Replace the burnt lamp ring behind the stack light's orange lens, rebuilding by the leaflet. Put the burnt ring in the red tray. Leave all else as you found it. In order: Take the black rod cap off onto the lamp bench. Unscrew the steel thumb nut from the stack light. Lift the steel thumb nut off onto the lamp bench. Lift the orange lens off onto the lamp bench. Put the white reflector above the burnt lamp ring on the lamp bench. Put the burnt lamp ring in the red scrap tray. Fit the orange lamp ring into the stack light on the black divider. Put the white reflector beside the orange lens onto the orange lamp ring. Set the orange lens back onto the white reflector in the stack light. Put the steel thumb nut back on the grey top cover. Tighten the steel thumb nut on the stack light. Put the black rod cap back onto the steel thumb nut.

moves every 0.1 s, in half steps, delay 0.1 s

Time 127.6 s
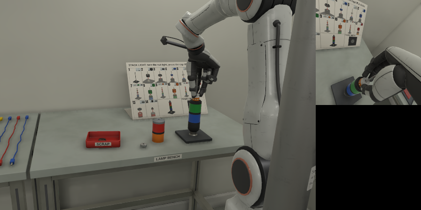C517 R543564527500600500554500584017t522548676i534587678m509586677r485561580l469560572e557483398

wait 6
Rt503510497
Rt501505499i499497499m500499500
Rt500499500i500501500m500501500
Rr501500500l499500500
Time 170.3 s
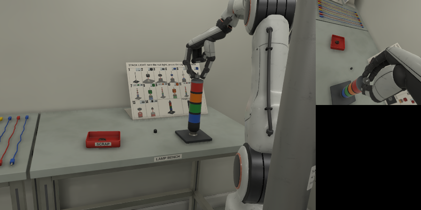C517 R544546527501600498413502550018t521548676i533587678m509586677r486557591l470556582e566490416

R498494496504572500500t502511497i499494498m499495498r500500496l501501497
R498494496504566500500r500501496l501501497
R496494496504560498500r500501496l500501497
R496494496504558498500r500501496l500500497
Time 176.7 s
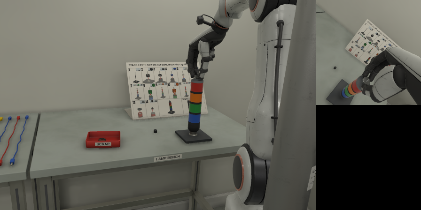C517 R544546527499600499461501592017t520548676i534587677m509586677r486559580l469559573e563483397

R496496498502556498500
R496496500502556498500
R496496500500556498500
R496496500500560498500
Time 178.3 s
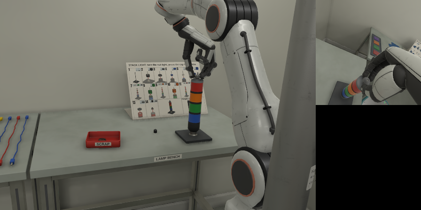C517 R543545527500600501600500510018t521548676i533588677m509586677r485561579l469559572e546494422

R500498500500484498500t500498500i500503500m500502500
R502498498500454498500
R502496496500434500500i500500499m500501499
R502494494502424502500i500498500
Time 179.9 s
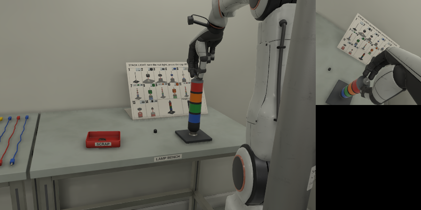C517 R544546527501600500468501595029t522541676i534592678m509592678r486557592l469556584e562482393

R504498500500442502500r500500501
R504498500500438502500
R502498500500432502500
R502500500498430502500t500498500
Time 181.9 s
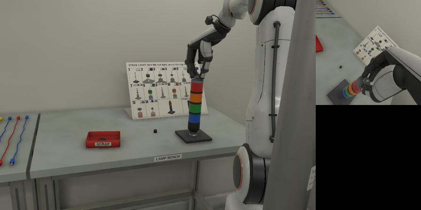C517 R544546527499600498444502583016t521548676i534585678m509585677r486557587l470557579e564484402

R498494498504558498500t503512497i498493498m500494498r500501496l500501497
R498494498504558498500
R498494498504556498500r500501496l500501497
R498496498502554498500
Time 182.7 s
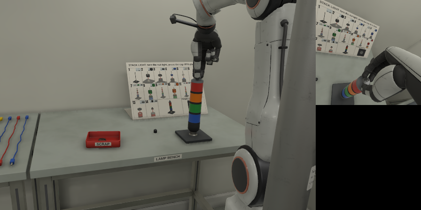C517 R543546527499600499529501596016t521548676i534586678m509585678r486560580l469559573e560482392

R498496500500572498500
R498496500500580498500
R498496500498586498500
R498496502498582498500
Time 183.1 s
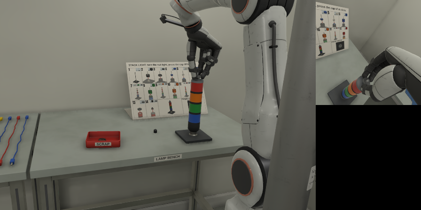C517 R543546527499600501577500564016t521548676i534586678m509585678r486560580l469559573e555484400

R498496502498576498500
R498496500496572500500t503511497i499494498r500501499
R498498500496550500500t501505499i499497499m500497499
R500498500498520500500t500499500i500501500m500500499r500499500
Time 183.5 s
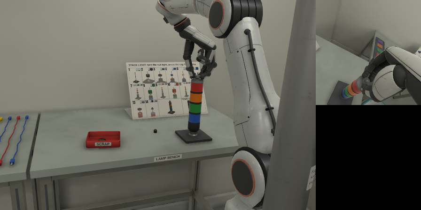C517 R543546527499600501599500514017t521548676i534585678m509585678r486561580l469559572e548492419

Rt500499500m500501500r500499500
Rt501498500i500502500m500501500
R500496498498478500500t501498500i500502500m500502500
R500496498500448498500t500496500i500504500m500504500
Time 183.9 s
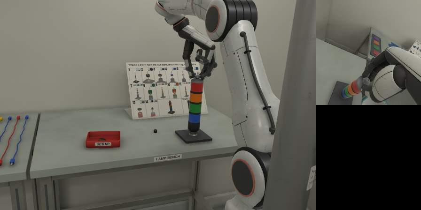C517 R543546528500600500599500511021t521545676i534588678m509587678r486560580l469559572e546494422

R500496496502432500500t500496500i500504500m500505500r500497504l501498505
R500496494502424500500r500498509l500498504
R502496496502418500500r500499507l501498508
R502496496502416502500r500500504
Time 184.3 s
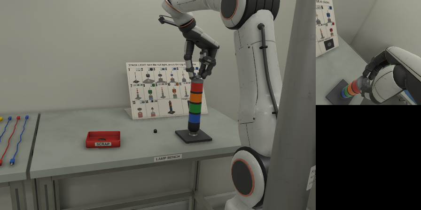C517 R543546527501600498580500560030t521541676i534592678m509592678r486557586l469557577e552487408

R502496494504420502500r500500503l500500504
R502496494506426502500r500500503l500500502
R502496496504432502500r500500503l501500502
R504496498504436502500r500500503
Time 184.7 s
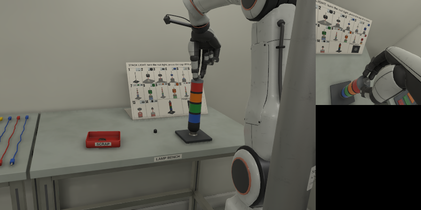C517 R543546527501600499532501595030t521541676i534592678m509593678r486557591l469556582e559482394

R504496498504440502500r500500503l501499502
R504496498502444502500
R504498498502444502500
R504498498502444504500
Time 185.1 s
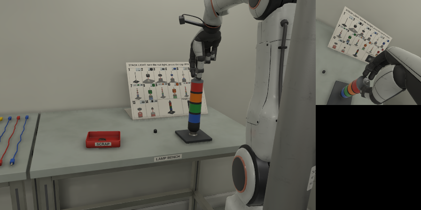C517 R543545527501600499487501599030t521541676i534592678m509593678r486557594l470555585e561482392

R504498498500444504500
R502498500500444502500
R502500500500442502500
R502498500500438502500
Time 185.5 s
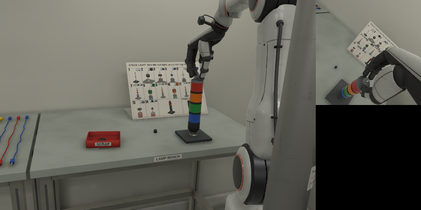C517 R544545527501600500447501585030t521541676i534592678m509593678r486557594l470555585e563483397

R502500500500432502500
R502500500498428502500t500501500i500499500m500498500
R502500500498426502500t501503499i500498499m500498499r500500499
R502500500498426502500t500501500i500499500m500499500r499500500
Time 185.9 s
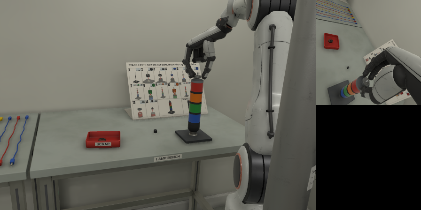C517 R544545527501600501411500546029t521542676i534591678m509592678r486557594l470555585e565487411

R502500500496428500500t500503500i500498500m500499500r500500499
R500500500496450500500t501507499i499496499m500497499r500501497l500501497
Rt500499500i500501500m500499500r500500501l501500500
Ri500502500m500501500r500500501l500500501
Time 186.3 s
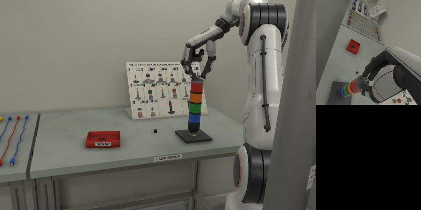C517 R544545528500600501400500505021t522546676i533589677m509589677r486557592l470556583e568496428

Rt500495501r500500502
Rt500500501i500499500m500499500
Rt500504500i500496500m500496500
R500498496498498500500t500506500
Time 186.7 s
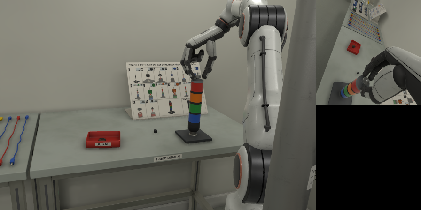C517 R544545528500600500400500505026t521543677i534590678m509590677r486557594l470556585e568497429

Rt500506500i500496500m500496500
R500500498500502500500t500501500i499500500m500501500
R500500496500526500500t501505498i500498499m500498499r500500498l501500498
R500498496500556500500t501510496i499496498m500496498r500500496l501500496
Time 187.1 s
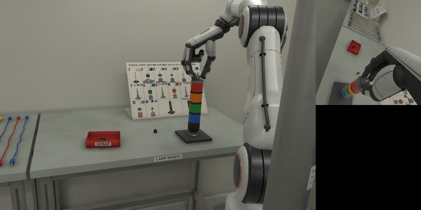C517 R544545528500600499400500505019t521547677i534587678m509587678r486557594l470556585e568498430

R500496494502572500500t501513496i499494498m500494498r500500496
R500496494504574500500r500500496l501501496
R498494494504576500500t502511497i499494499r500500496l501501496
R498494494504574500500r500501496
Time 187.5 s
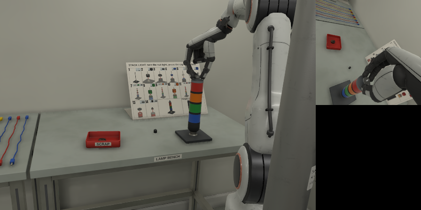C517 R544546527500600498418501557017t520548676i533587677m509586677r486557588l470556580e566488414

R498494496504568500500r500501496l500501497
R498494496504562500500t503511497r500501496l500501497
R496494496504558498500
R496494496504558498500i499494498r499501497l500501497
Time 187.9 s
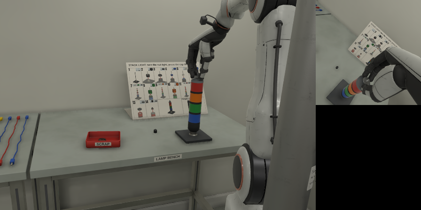C517 R544546527499600498455501589017t521548676i534587678m509586677r486558583l470558575e563483398

R496496498502558498500
R496496498502556498500r499502498l500501498
R496496498502556498500
R496496498502556498500
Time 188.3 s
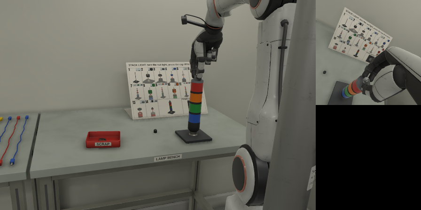C517 R544546527499600499497501600017t521548676i534587678m509586677r486559581l469559573e561482391

R496494498500560498500r500502499
R496494500500564498500
R496496500500568498500
R498496500500574498500
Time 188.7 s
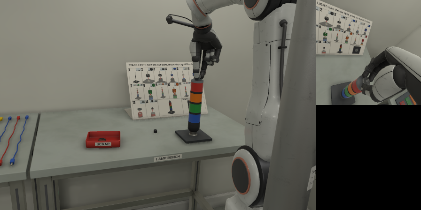C517 R544546527499600500537500593017t521548676i534587678m509586677r486561580l469559572e559482393

R498496502498580498500
R498496502498584498500
R498496502498580498500
R498496502498574500500
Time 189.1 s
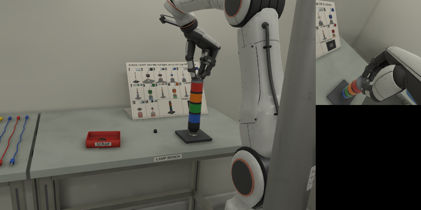C517 R543546527499600501587500550017t521548676i534587678m509586677r486561580l469559572e553486405

R500496502498572500500t503510497i499495498m500496498
R500496502498548500500t501504499i500498499m500498499
Rt500499500i500501500m500501500
Ri500501500m500501500
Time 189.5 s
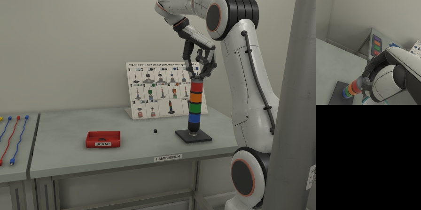C517 R543546527500600502600500510018t520548676i534587678m509586677r486561580l469559572e547493421

Rt501498500i500502500m500502500
R500498498498476500500t501498500i500503500m500502500
R500498498498446498500t500497500i500503500m500503500
R502496494500430500500
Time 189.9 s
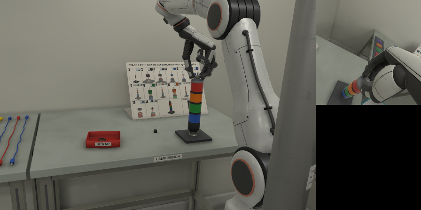C517 R543546528500600500597500523024t521545676i534590678m509589677r486561580l469559572e547493420

R502496494502424502500t500498500m500502500r500498503l501498503
R502496496504418502500t501498500r500496505l500499505
R500496496504414500500r500496506l501496506
R500496496504420500500i500501500m500501500r500499508l501498507
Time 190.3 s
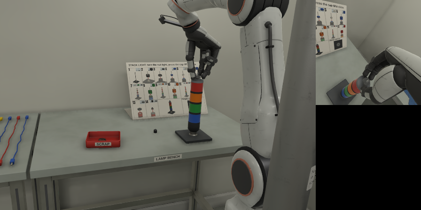C517 R543546527500600498568501573028t521542676i534591678m509591678r486558584l469557576e554485403

R502494496504428502500r500500506l501499506
R504496496504432504500r500501505l500501504
R504496496504436502500r500500503l500500502
R504496498504440502500
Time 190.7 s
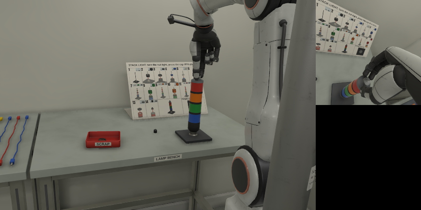C517 R543546527501600498519501598029t521541676i534592678m509592678r486558592l469556583e560482393

R504496498504444502500r500500501l501500501
R504498498502444502500r500500501
R502498498500444502500
R502500500500444502500
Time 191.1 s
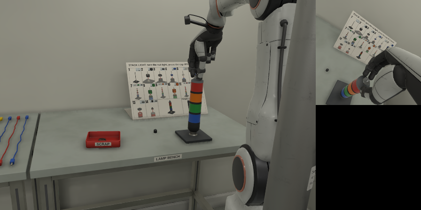C517 R544545527501600500481501598029t521541676i534592678m509592678r486557593l470556584e561482392

R502498500500444502500
R502498500500442504500
R502500500500436504500
R504500500500430502500
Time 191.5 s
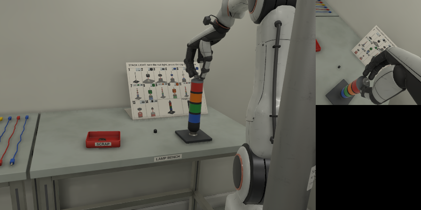C517 R544545527501600500436500577029t521541676i534592678m509592678r486557594l470556585e563483400

R502500500498428502500t500501500i500499500m500499500
R502500500498426502500i499500500
R500500500498424500500t500506499i499498500m500498499r500500498l500500498
R502500500496428500500t500502500i500497500m500497500r499500500l500499500
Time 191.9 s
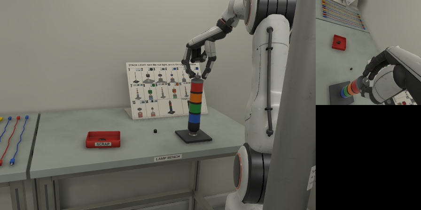C517 R544545527500600501405500531028t522542676i533592678m509591677r486557594l470556584e566489416

R500500500496456502500t500502501m500496501r500500501l500500501
R500500498496484502500t500501501i501497501l500500501
R500498496t500503500i500501500m500495500
R500498498498504500500t500502500i500499500m500498500
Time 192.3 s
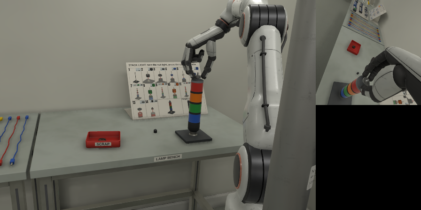C517 R544545528500600500400500504021t522546677i534589678m509587678r486557594l470555585e568497429

R500498496498530500500t500506498i499497499m500497498r500500498l501500498
R500498494500558500500t501509497i499495499m500496498r500500496l501501496
R500496494502572500500t501510497r500500496
R498496494502576500500t502510497i499496498m500495498r500500496l501501496
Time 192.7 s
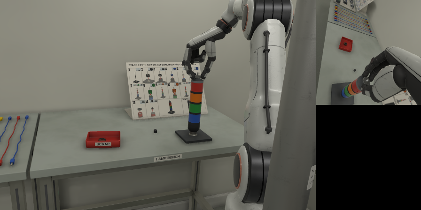C517 R544546527500600499405501533018t521548676i533587678m509586678r486557591l470556582e567493422

R498496494502574500500t502511497i499495498m499494497r500500496l501501497
R498496494504572500500m499494498r500500496l501501497
R498496496504568500500r500501496l500501497
R498494496504562498500r500501496l500500497
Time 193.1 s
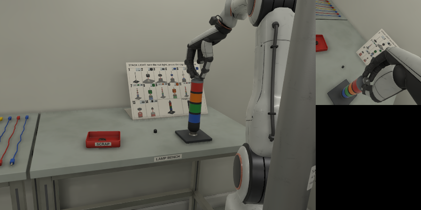C517 R544546527499600498437501578017t521548676i533587677m508585677r486557586l470557578e564485404

R496494496504558498500m500495498r499501496l500501497
R496496496504558498500
R498496498502558498500t503512497r499501497l500501497
R496496498502556498500
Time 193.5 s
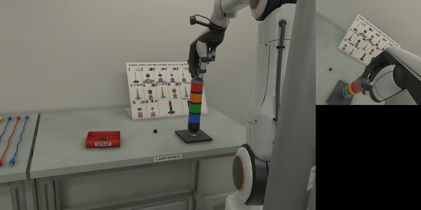C517 R544546527499600499477501597017t521548676i533587677m508585677r486558582l469559574e562482394

R496496498502556498500r500502498
R496496498502558498500
R496496500500560498500
R496496500500564498500
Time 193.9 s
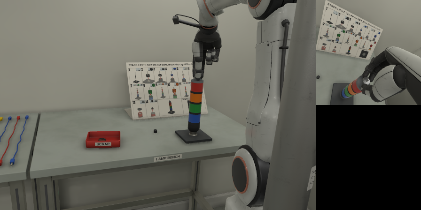C517 R544546527499600500521500598017t521549676i533587677m509585677r486560580l469559572e560482391

R498496500500566498500
R498496500500574498500
R498496502498580498500
R498496502498584498500
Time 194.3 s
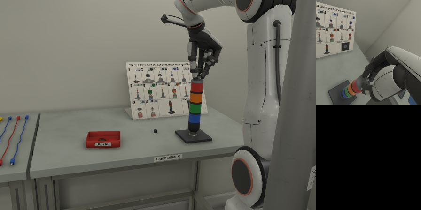C517 R543546527499600501568500573017t521548676i533587677m509585677r486560580l469559572e557483397

R498496502498580498500
R498496502498576498500
R500498502498568500500t502509497i500496499m500496498r500501500
R500498502498544500500t501503499i500498499m500498499
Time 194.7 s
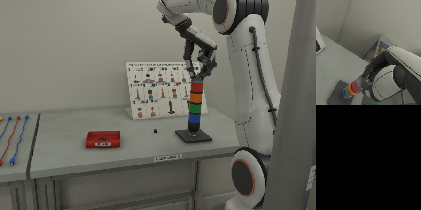C517 R543546527500600501596500529017t521548676i533587677m509586677r486560580l469559572e549490415

Rt500499500i500501500m500501500r500499500
Ri500502500m500501500r500499500
R500496498498496500500t501498500i500502500m500502500
R502498498498472500500t501498500i500503500m500502500
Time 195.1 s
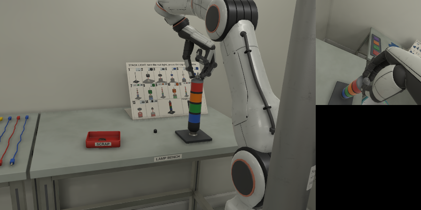C517 R543546527500600501600500510020t520547676i533588677m509587678r486560580l469559572e546494422

R502498498500444500500t500497500m500503500
R502496494502430500500t500498500i500501500
R500496494502424500500i500498500
R500496496502418500500t500498500i500499500m500501500r500498503l501497503
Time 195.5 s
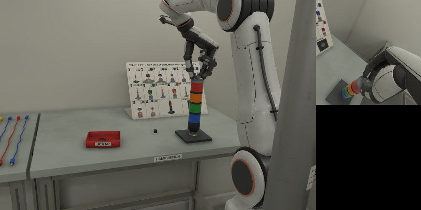C517 R543546527500600499587500550026t521544676i533591677m509591678r486560580l469559572e550488411

R502496496504416502500i500501501m500501500r500498509l501497507
R502496494504422502500t500498500r499500507l500498506
R504496494504426502500r500499504
R502496496504430502500r500500503l500500502
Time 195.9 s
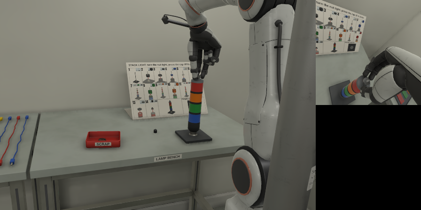C517 R543546527501600498542501591029t521542676i534591678m509592678r486558587l469556579e558483396

R504496498504436502500l501500502
R504496498504442502500r500500503l501500502
R504498498502444502500r500500503l501500502
R502498498502444502500r500500503l500500503
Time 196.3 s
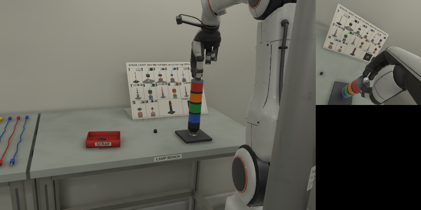C517 R543545527501600499495501600029t521542676i534591678m509592678r486557591l470556581e561482391

R502498500502444504500i500501500
R502498500500444504500l500500502
R502498500500444502500
R502500498500442502500
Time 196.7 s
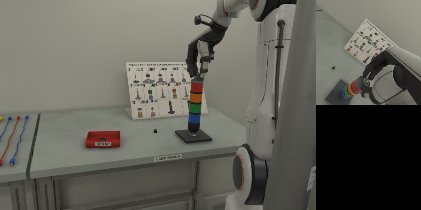C517 R544545527501600500454501589029t521542676i534592678m509592678r486558593l469556584e562482395

R502500498500436502500
R502500500498430502500
R502500500498428502500t500501501i500498500m500499500
R502500502498428502500t501503500l501500500
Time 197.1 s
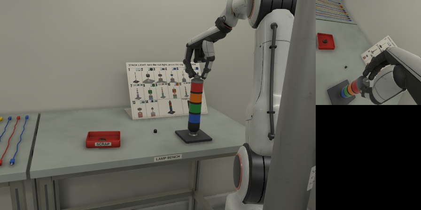C517 R544545527501600500417500556029t521541676i534592678m509592678r486558593l469556584e565486407

R500500500498426502500t501501500
R500502500496430500500
R500500500496456500500t500499500
hold
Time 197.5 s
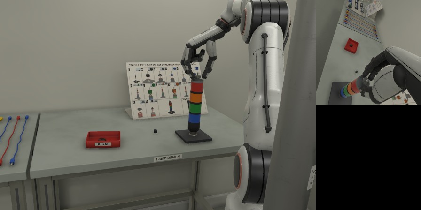C517 R544545528500600501400500507027t522543676i534590678m509591678r486558593l470556584e567495426

hold
R500498496
Rt500502500i500497500m500498500
R500500496t500504500i500495500m500495500
Ri500495500
